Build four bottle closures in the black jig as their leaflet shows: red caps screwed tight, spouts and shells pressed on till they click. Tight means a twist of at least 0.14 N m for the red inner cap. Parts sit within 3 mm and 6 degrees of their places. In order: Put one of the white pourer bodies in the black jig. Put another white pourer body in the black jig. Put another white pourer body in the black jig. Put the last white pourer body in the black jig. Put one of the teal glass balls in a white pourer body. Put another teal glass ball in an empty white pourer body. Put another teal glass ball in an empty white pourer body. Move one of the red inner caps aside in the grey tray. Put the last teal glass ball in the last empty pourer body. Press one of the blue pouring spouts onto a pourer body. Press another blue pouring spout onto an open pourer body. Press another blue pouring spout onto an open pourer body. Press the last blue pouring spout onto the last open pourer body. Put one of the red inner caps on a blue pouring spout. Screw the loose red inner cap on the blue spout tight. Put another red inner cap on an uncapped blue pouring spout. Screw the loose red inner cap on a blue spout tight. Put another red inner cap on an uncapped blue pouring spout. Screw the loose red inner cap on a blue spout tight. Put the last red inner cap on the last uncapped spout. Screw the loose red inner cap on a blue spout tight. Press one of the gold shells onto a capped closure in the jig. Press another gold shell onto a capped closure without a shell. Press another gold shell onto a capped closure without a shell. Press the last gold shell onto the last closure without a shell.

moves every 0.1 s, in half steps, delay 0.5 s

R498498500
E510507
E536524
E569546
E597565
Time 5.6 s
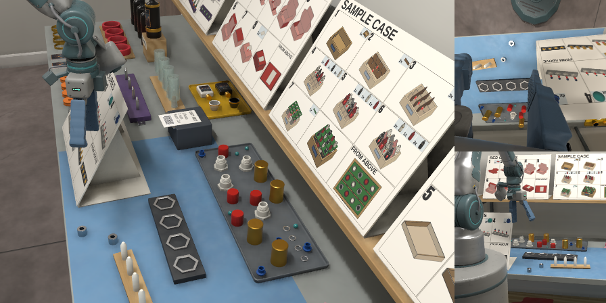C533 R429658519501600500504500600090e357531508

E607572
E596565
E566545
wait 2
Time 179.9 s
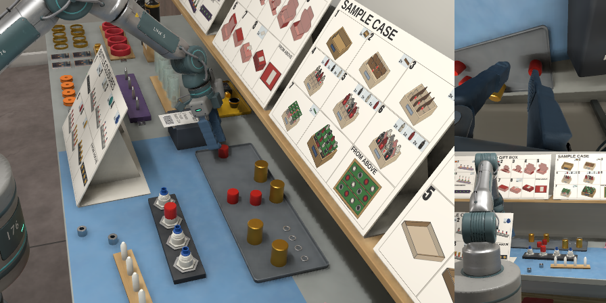C533 R504703583535593492520501598038e414587548

hold
hold
hold
hold
hold
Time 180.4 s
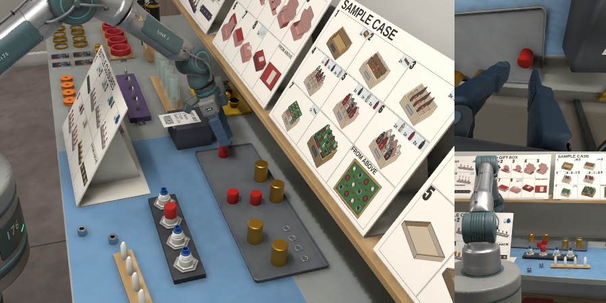C533 R509704588539592498504500600038e416590549

hold
R498496496
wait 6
R498508498
R498518500
R498528500
R498530500
R498528496500498500500
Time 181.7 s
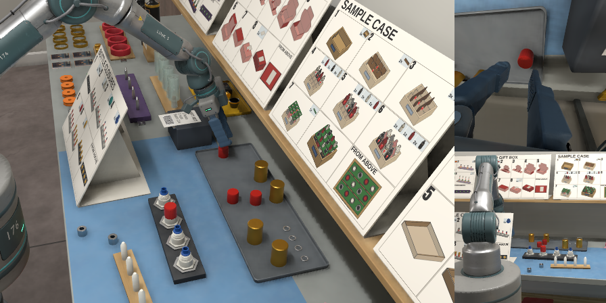C533 R509703588539592499504500600038e416589549

R498518496
R498506496
hold
hold
R498496498500500500462
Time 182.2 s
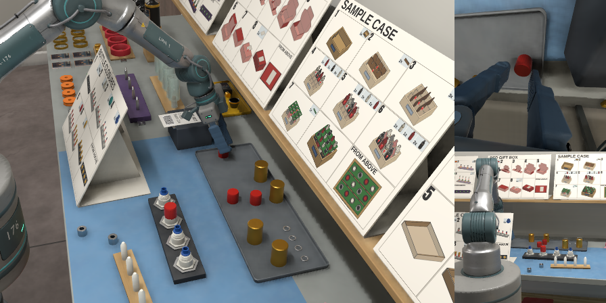C533 R509710588539592498504500600038e418593550

hold
hold
hold
hold
hold
R498484494500498500500
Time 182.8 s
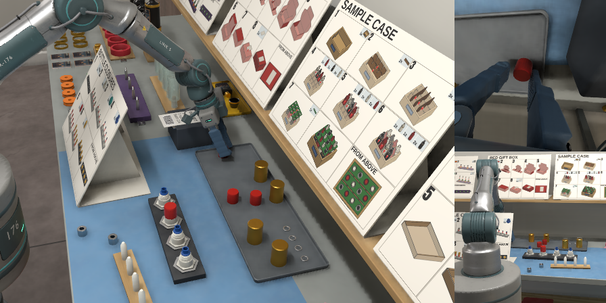C533 R509712588539592499504500600038e418594551

R497470484500494500500
R499462460500486500500
R501464436500476500500
R502470414502466500500
R503476400502458500500
R502480393500456502500
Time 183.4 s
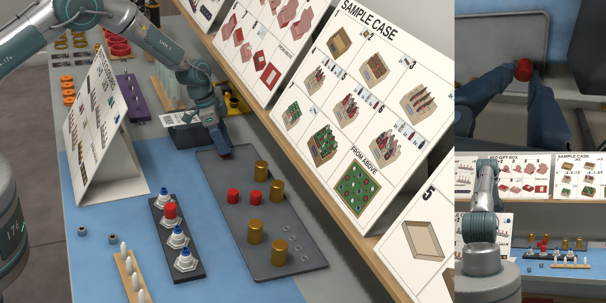C533 R509710587539592499502500600029e418593550

R501480392500456502500
R496478394500454500500
R490478393500452500500
R482478396500452500500
R474480396500452500500
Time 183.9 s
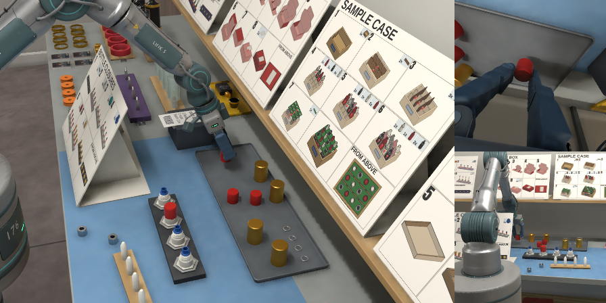C533 R510703567538592510475500597029e417583537

R465480398500452500500
R457480400500452500500
R449478402500454503500
R443480405500454503500
R437480410500454500500
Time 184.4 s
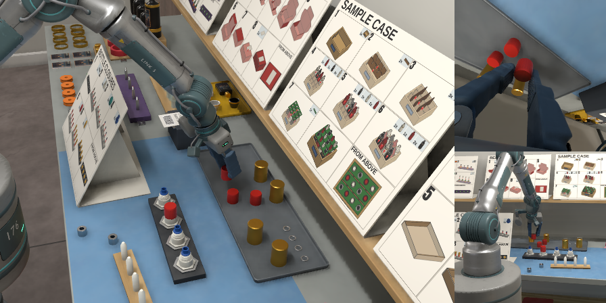C533 R508698539531592524438500578029e417576517

R431482413500454500500
R431482415498456501500
R433482418499458503500
R442490429499462502500
R453498441498468500500
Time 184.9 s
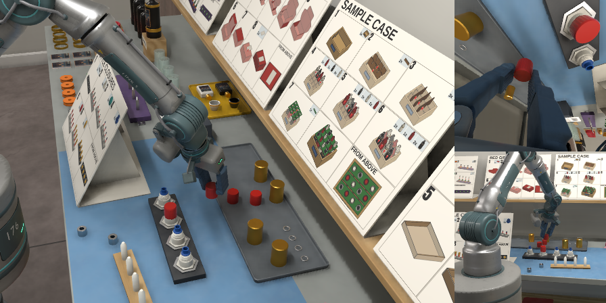C533 R496693513518592535411500546029e413572500

R466514463498478500500
R480524480498488502500
R492524494
R498516500
R498508502
